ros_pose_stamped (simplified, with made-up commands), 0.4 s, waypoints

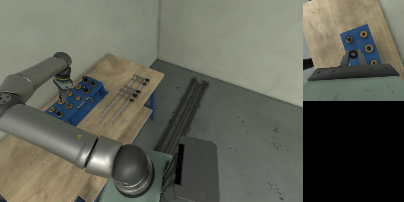R 551 -267 219, 24 41 -88, 87 -50 0, 24. Base. Camera -50 78 827, 14 -58 -80, -97 -24 0
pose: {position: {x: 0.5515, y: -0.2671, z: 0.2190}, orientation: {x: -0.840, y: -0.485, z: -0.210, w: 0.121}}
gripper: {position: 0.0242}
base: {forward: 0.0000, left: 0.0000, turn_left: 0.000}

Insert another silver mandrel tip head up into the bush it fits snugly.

pose: {position: {x: 0.5510, y: -0.2674, z: 0.1622}, orientation: {x: -0.840, y: -0.486, z: -0.210, w: 0.120}}
gripper: {position: 0.0003}
